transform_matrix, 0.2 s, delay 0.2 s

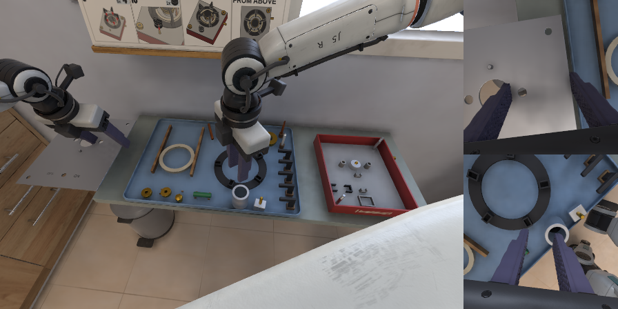R 397 -135 123, 0 1 -100, -99 -14 0, 36. L 632 169 89, 28 -13 -95, -43 -90 0, 81. Base. Head -20 52. Camera 141 -25 535, 58 -21 -79, -34 -94 0
right matrix: 0.142 -0.990 -0.004 0.397 -0.990 -0.142 0.005 -0.135 -0.006 0.003 -1.000 0.123; gripper: 0.036
left matrix: 0.857 -0.434 0.278 0.632 -0.413 -0.901 -0.135 0.169 0.309 0.001 -0.951 0.089; gripper: 0.081
base: 0.000 0.000 0.000
head: -0.350 0.906

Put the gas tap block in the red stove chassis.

right matrix: 0.141 -0.990 -0.002 0.397 -0.990 -0.141 0.007 -0.135 -0.007 0.001 -1.000 0.108
left matrix: 0.856 -0.435 0.278 0.631 -0.416 -0.900 -0.126 0.169 0.305 -0.008 -0.952 0.091; gripper: 0.071
head: -0.349 0.904
